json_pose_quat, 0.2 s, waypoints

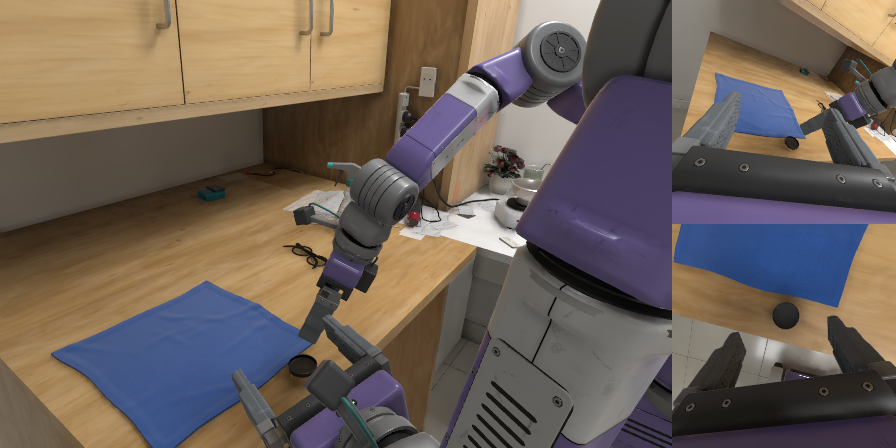R 476 222 883, 34 15 -93, 41 -91 0, 94. L 365 412 980, 93 -36 -7, -33 -91 26, 94. Camera 134 676 1279, 53 -75 -40, -81 -59 4
{"right": {"position": [0.476, 0.222, 0.883], "rotation": [0.040, -0.960, -0.203, -0.186], "gripper": 0.094}, "left": {"position": [0.365, 0.412, 0.980], "rotation": [0.211, 0.730, -0.039, 0.649], "gripper": 0.094}}

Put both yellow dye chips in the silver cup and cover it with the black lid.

{"right": {"position": [0.467, 0.218, 0.900], "rotation": [0.040, -0.960, -0.204, -0.186]}}
